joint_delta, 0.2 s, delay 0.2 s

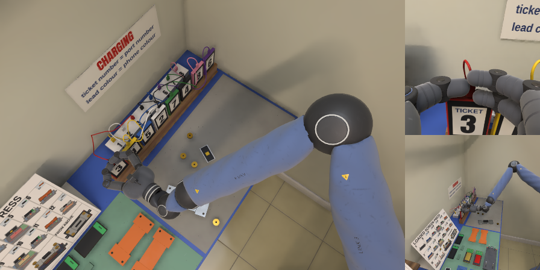R joints -7 116 -33 114 7 -62 -141, 679 -898 1007, 67 -72 -17, -73 -68 0, 0, tips 0 -15 159, 15 2 156, -15 11 162. Torso joints 595. Base. Camera 427 -610 1880, -8 -35 -94, -98 19 1

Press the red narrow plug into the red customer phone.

R501498501499496503502500t500504498i500500500m500494497 B500500500
